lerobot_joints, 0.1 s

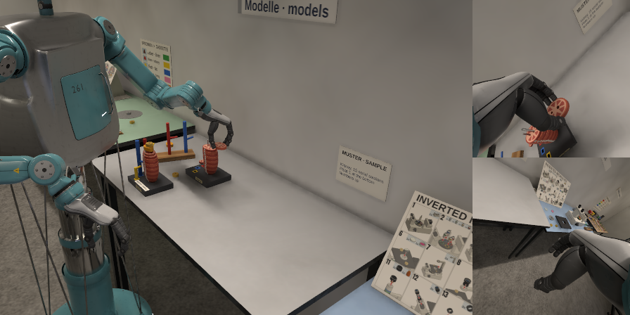R joints -17 59 -5 121 30 -53 36, 367 -370 176, 1 0 -100, 100 0 1, 65, tips 15 7 125, 21 87 126, 4 87 125. L joints 31 26 -42 105 0 -106 81, 470 237 208, 2 1 -100, -68 -73 -2, 36, tips 15 -16 124, 22 -68 126, 4 -68 126. Torso joints 489. Base. Camera 851 -1048 750, -22 89 -41, 97 25 0
{"right_j1.pos": -17.0, "right_j2.pos": 58.5, "right_j3.pos": -4.8, "right_j4.pos": 120.5, "right_j5.pos": 30.5, "right_j6.pos": -52.9, "right_j7.pos": 35.9, "right_grip.pos": 68, "right_thumb_x.pos": 15.1, "right_thumb_y.pos": 6.7, "right_thumb_z.pos": 124.8, "right_index_x.pos": 21.0, "right_index_y.pos": 87.2, "right_index_z.pos": 125.6, "right_middle_x.pos": 4.2, "right_middle_y.pos": 87.2, "right_middle_z.pos": 125.3, "left_j1.pos": 30.5, "left_j2.pos": 25.6, "left_j3.pos": -41.7, "left_j4.pos": 105.0, "left_j5.pos": -0.4, "left_j6.pos": -106.0, "left_j7.pos": 81.5, "left_grip.pos": 38, "left_thumb_x.pos": 15.0, "left_thumb_y.pos": -16.3, "left_thumb_z.pos": 124.4, "left_index_x.pos": 21.7, "left_index_y.pos": -67.5, "left_index_z.pos": 125.8, "left_middle_x.pos": 4.0, "left_middle_y.pos": -67.7, "left_middle_z.pos": 125.5, "t1.pos": 489.2, "forward.pos": 0.0, "left.pos": 0.0, "turn_left.pos": 0.0}

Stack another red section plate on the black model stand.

{"right_j1.pos": -17.0, "right_j2.pos": 58.5, "right_j3.pos": -4.8, "right_j4.pos": 120.6, "right_j5.pos": 30.3, "right_j6.pos": -53.0, "right_j7.pos": 36.0, "right_grip.pos": 68, "right_thumb_x.pos": 15.2, "right_thumb_y.pos": 7.3, "right_thumb_z.pos": 124.8, "right_index_x.pos": 21.0, "right_index_y.pos": 86.5, "right_index_z.pos": 125.7, "right_middle_x.pos": 4.1, "right_middle_y.pos": 87.0, "right_middle_z.pos": 125.3, "left_j1.pos": 27.8, "left_j2.pos": 30.6, "left_j3.pos": -37.7, "left_j4.pos": 111.7, "left_j5.pos": 2.4, "left_j6.pos": -108.6, "left_j7.pos": 80.2, "left_grip.pos": 22, "left_thumb_x.pos": 15.6, "left_thumb_y.pos": -31.7, "left_thumb_z.pos": 121.6, "left_index_x.pos": 21.1, "left_index_y.pos": -57.8, "left_index_z.pos": 122.6, "left_middle_x.pos": 3.8, "left_middle_y.pos": -63.1, "left_middle_z.pos": 123.4, "t1.pos": 489.2, "forward.pos": 0.0, "left.pos": 0.0, "turn_left.pos": 0.0}
